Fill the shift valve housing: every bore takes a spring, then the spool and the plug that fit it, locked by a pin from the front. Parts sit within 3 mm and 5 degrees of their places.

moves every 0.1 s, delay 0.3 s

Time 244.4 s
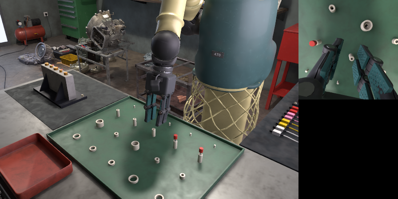C529 R509609414490599486418500557030e537465505

R512503489504504496500e494512489
R508505493502503498500
hold
hold
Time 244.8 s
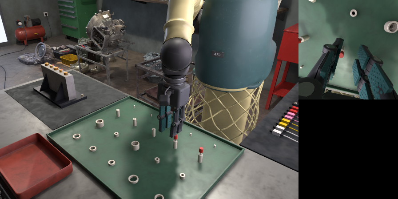C529 R519611404499600499425500566030e535474496

R500499500
hold
R500501500
R499506500
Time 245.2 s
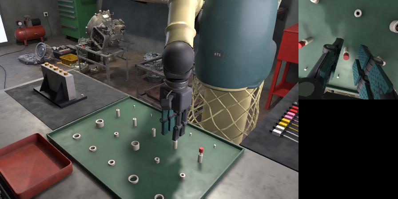C529 R520612403500600500426500568030e535476493

R499510501e490506497
R500513501e486508497
R501513501e489507496
R501509500
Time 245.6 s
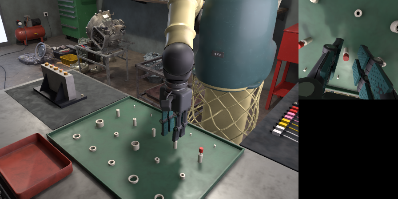C529 R520614403500600500426500567030e534477493

R501503499500500500500
hold
R500500500
R500500500500500500477
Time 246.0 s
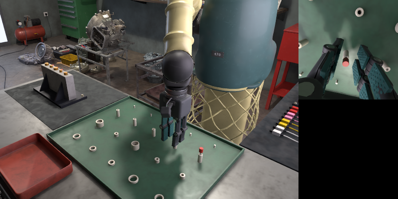C529 R520618403500600500426500567030e530479492

hold
R500500499
hold
hold
hold
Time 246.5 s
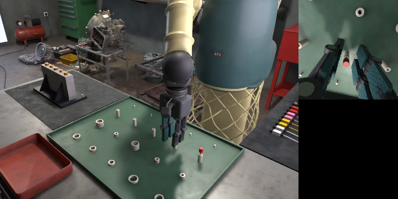C529 R521618403500600500426500567018e530480491

R500499500500500500496
R500495500
R500490500
R501482500
R501476500
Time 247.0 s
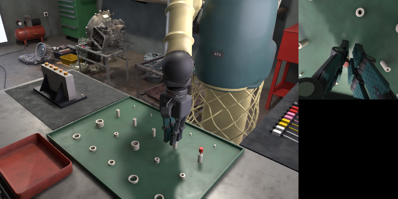C529 R520618403500600500426500567010e530480491

R500477501
R500481500
R500487499
R500492499
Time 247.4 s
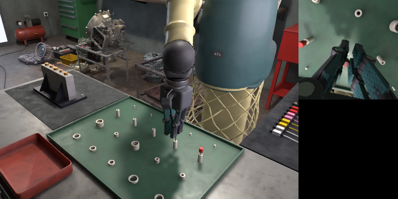C529 R521610403500600500426500567010e531476494

R500496500
hold
hold
hold
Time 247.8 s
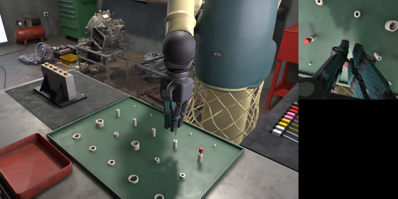C529 R520605402500600500426500567010e531473497

R497500504499499501500
R492500509497499502500
R484498517494497504500
R477497525492496507500
R471497533490495509500
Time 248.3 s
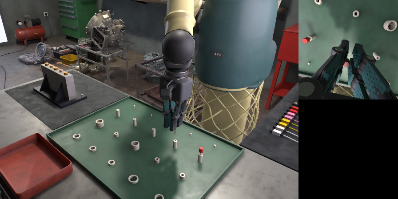C529 R519605404499600499426500567010e531473498

R468497538488494510500
R465496540487494510500
R463496541487494510500
R462496542487495510500
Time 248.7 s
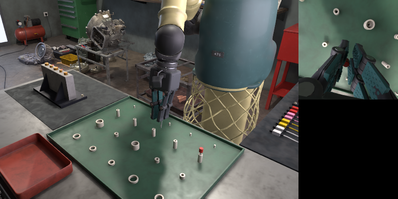C529 R509604415489598485421500562010e532464506

R462496540487496510500
R461497540486497510500
R462499541486497509500
R463500542486498509500
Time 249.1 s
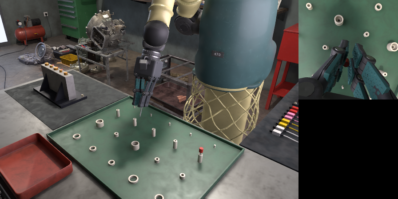C529 R492603433477591464416501555010e535455519

R463500543486499509500e501502497
R463500542486500509500e494506493
R463500541486501509500e482509492
R462501541486502509500
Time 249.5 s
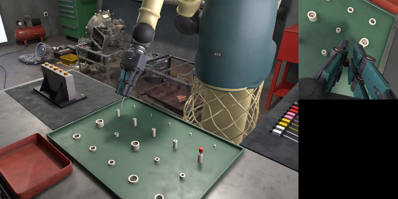C529 R476602451468577445414501551010e535452524

R462501540486502509500
R462500540486503510500
R462499541486504510500
R462499541486505510500
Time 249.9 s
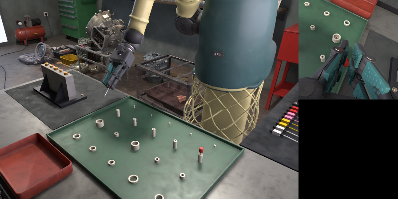C529 R460602470459559431414501551010e527454523

R461500542485506510500e440525508
R460501541485506510500e438530511
R460502540486506510500
R464502537487507510500
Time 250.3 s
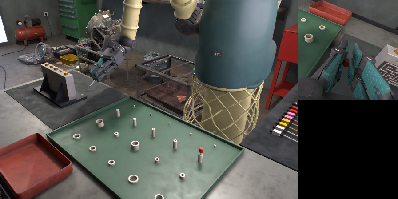C529 R444601488448537423417500556010e505461525

R468501533488507510500
R473502526491505508500
R477502519493504506500
R482501510495503504500
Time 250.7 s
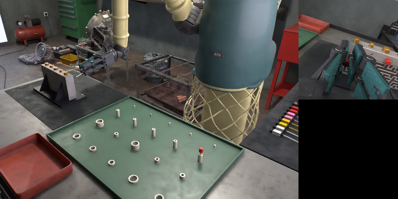C529 R428601505437514423423500563010e480473531

R488500504497502503500
R494500500
hold
hold
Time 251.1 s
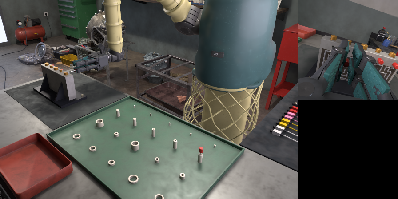C529 R419602512433501426426500567010e467482537

hold
R499500499
R497500497
R495500495499500501500
R494500493
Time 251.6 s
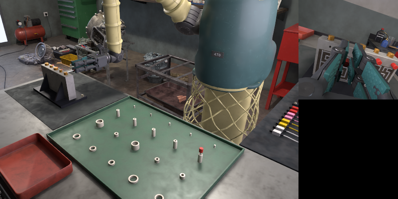C529 R418602512433500426426500567010e466483538

R492500491500500500500
R490500488
R490499487
R490500488
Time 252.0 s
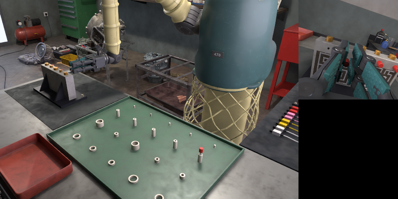C529 R415602509433499426426500567010e465483537

R492500492
R495499495
hold
hold
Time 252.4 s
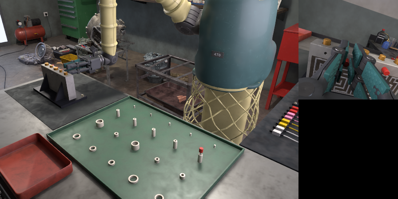C529 R410602504433499426426500567011e466483536

R500499500500500500519
hold
hold
hold
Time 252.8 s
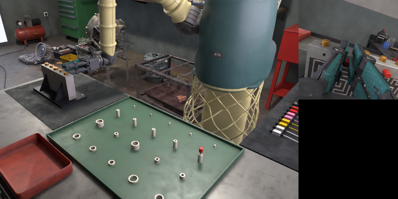C529 R410602503433500426426500567010e466483536

R501500500
R506500505
R511499509
R516499505502498499500
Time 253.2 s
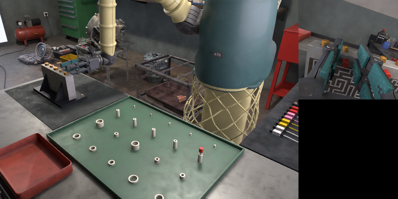C529 R410602503433500426426500567030e466483536

R521499497503496497500
R526500485506494495500
R529500476508492494500
R534501468510490493500
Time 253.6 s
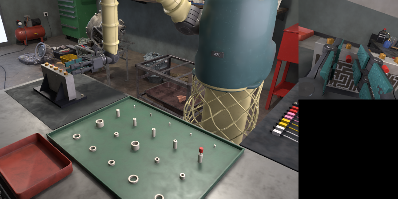C529 R415602506434502425425500566030e467482536

R537502464512489492500e543479477
R540501461512489492500e548477477
R542500461513490492500e551478481
R542498462513490493500e553477485
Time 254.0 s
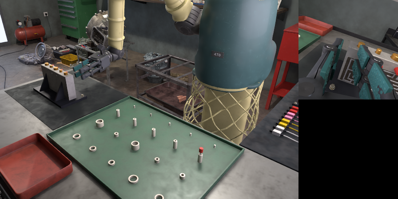C529 R428602494445518418417500556030e478476530

R541498463513491494500
R540500462513492494500
R539502460514493494500
R538504460514494494500
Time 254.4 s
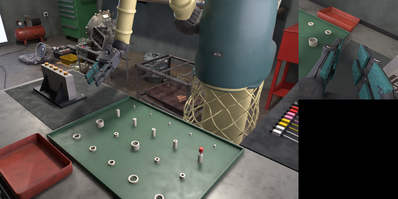C529 R446602478460538417410500543030e500466521

R538504460514495495500e544491493
R538503462513497495500e540493495
R539503462513498495500e533493499
R539503463514499495500e524493503
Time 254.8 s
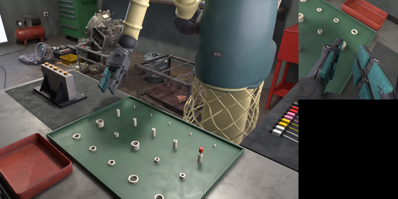C529 R463604460472557423406500534030e521460517

R540502462514500495500
R539502462513501495500
R538503462513502495500
R537504462513504495500
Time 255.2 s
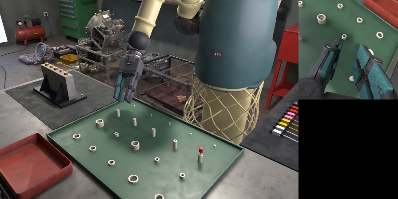C529 R480606444478574436405500532030e536457515

R538504462513505494500
R538503462513506494500
R537503462513507494500
R538503463513508493500
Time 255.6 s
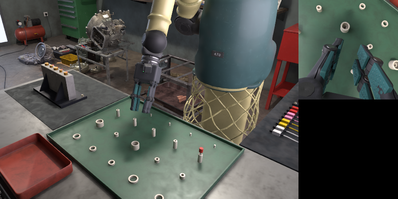C529 R496607427481586453407499537030e535457515

R539503464513509493500e486524475
R538503463512510493500
R537503463511510492500
R535503466510510492500
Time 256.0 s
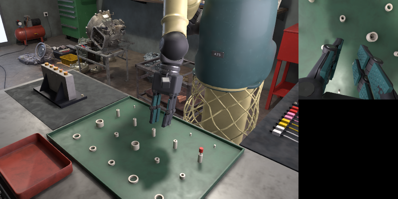C529 R513608410485595473412500548030e528464509

R532503470509509493500
R527503476507508494500
R521504482505506495500
R514505488503504496500
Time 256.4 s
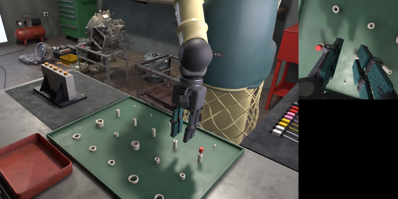C529 R529610395493599492421500561030e526476496

R509505493502502497500
R505503497
R502501499
hold
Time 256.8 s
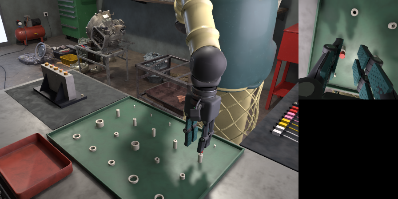C529 R537612388499600500426500567030e528485487

R499500501
hold
hold
R501505499e498505497
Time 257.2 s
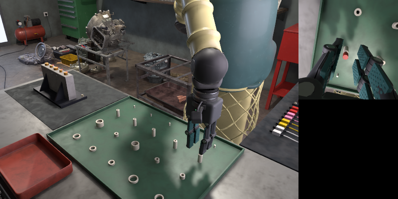C529 R538612387500600500426500567030e528486486

R501511497e498508494
R501514497e499509494
R501511499
R501507501
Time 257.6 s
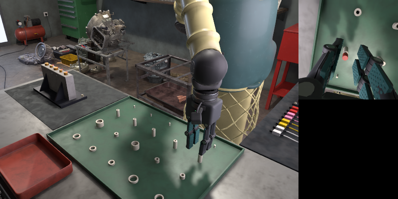C529 R538614387500600500426500567030e528487486

R500503500
hold
R500501500
R500500500500501500477
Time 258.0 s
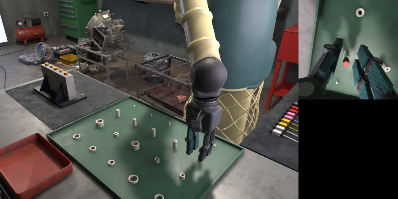C529 R538618387500600500426500567030e527490484

hold
hold
hold
hold
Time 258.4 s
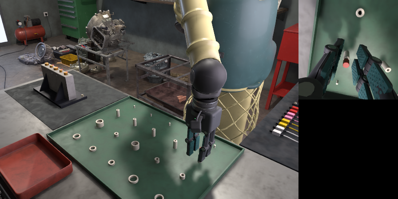C529 R538618386500600500426500568018e528490484

R500496501500500500496
R500490501
R500482500
R501477500
R501476500
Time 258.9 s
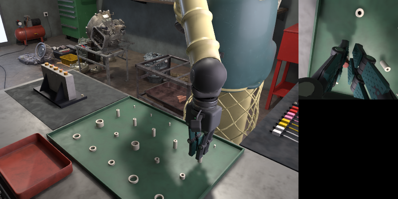C529 R538617387500600500426500568011e528490484

R500480500
R500487499
R500493498
R500497499
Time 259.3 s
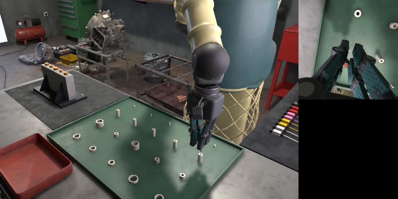C529 R538608387500600500426500568011e528485487

hold
hold
hold
R497499503499498501500
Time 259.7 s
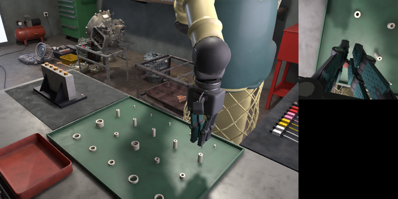C529 R538605386500600500426500568011e528484488

R493499508498497502500
R486498515496495504500
R480498521493493505500e495478520
R474498528491491507500e494472527
R469499534490490508500
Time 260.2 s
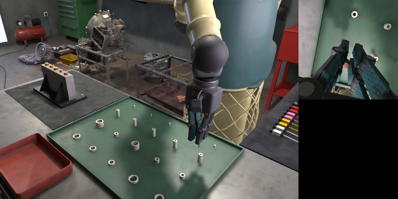C529 R536605389498600498424500565011e528482490

R466499538489490508500
R465498540488490508500
R464497540487490507500
R465497540487491507500
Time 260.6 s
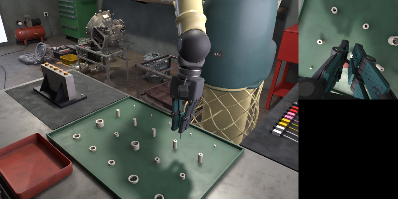C529 R523605401489598483416500554010e526471501

R465499540487492507500
R465499540487493506500
R465499539488494506500
R464499538487495506500
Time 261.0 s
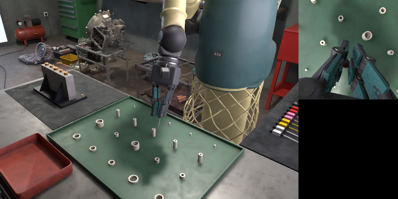C529 R508604419483591461409501541010e530459514

R464498538487497505500
R464496538487498505500e505501498
R464496538486500505500e494503498
R465497538486501505500e487505495
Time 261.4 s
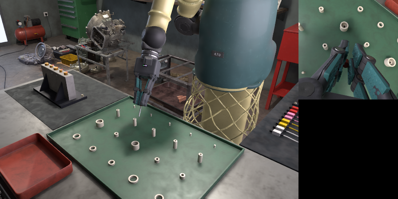C529 R492603436481579443405500533010e540454519

R465498538487502505500e481507493
R466498537487503505500
R465499538486505505500
R463500539486506506500
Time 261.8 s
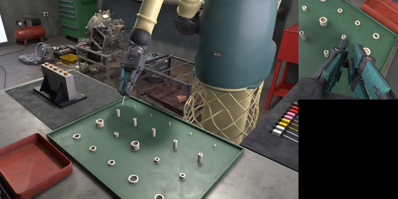C529 R477601453476565428405500532010e538455518

R463501538487507506500
R465501537487508506500
R465501538486509507500e448522501
R464502538486510507500e446525502
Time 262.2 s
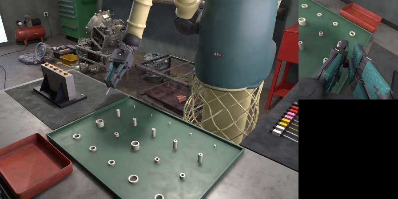C529 R461601470466547418408500538010e522459518

R462502537487511507500e445526507
R462501537488511508500e447527511
R465501535488511508500e451526513
R469501531490510507500
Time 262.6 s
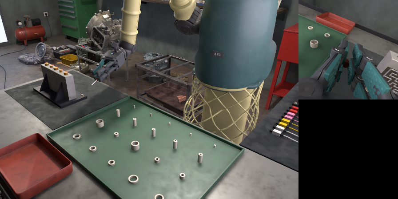C529 R446601487452527417413500550010e501467519

R475501524492509506500
R480502517494507505500
R485502509495505504500
R489501503497503502500
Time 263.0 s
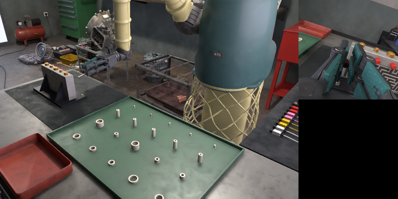C529 R431600502438508422422500563010e481477525

R494500500
hold
hold
hold
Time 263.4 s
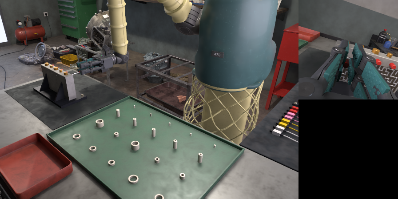C529 R425601505433500426426500567010e472482528

R499502498
R499503497
R499502497
R498501497
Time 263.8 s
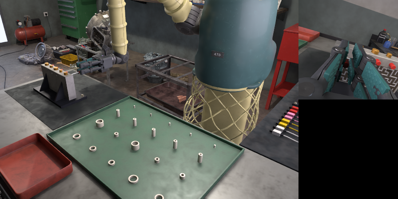C529 R425601505433500426426500567010e472482528

R496499496
R495499494
R493499491
R490499489
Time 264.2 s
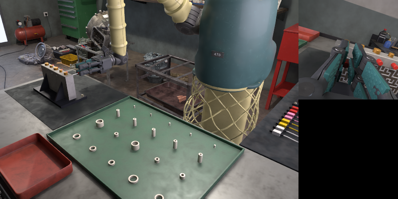C529 R424602504432500426426500568010e472483527

R489499487
R489499486
R492499490
R495499494
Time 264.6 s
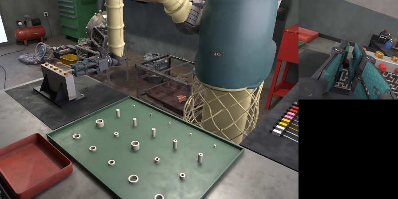C529 R420602500433500426426500567010e472483527

hold
hold
R500499499500500501519
R500499498
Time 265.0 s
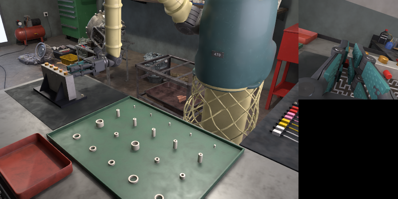C529 R417601496433501426426500567010e473483526

hold
R499500499
R502500503
R507500509
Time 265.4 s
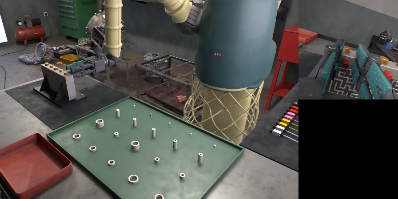C529 R418601496433500426426500567030e473483526

R511499520500500500520
R511499533
R508500535500500500530
R504500527
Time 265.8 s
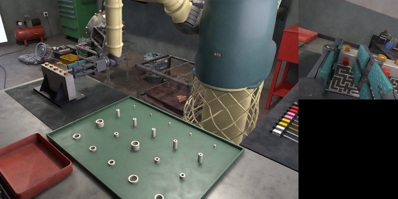C529 R420601499433500426426500567030e473483526

R503500516
R502499506
hold
hold
